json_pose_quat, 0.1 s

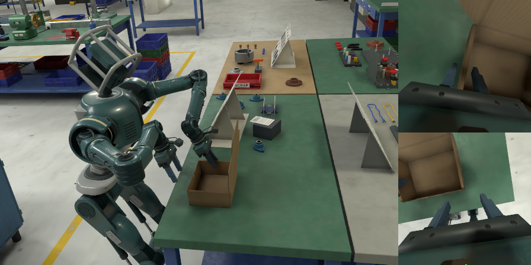R 328 -133 159, 35 0 -94, 2 -100 0, 70. L 432 104 68, 48 1 -88, 2 -100 0, 34. Base. Camera 748 -1329 986, -23 86 -46, 97 21 -8
{"right": {"position": [0.328, -0.133, 0.159], "rotation": [0.000, -0.984, -0.011, -0.177], "gripper": 0.070}, "left": {"position": [0.432, 0.104, 0.068], "rotation": [0.000, -0.969, -0.011, -0.246], "gripper": 0.034}, "base": [0.000, 0.000, 0.000]}

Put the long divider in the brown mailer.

{"left": {"position": [0.411, 0.111, 0.105], "rotation": [-0.005, -0.977, -0.045, -0.211]}}
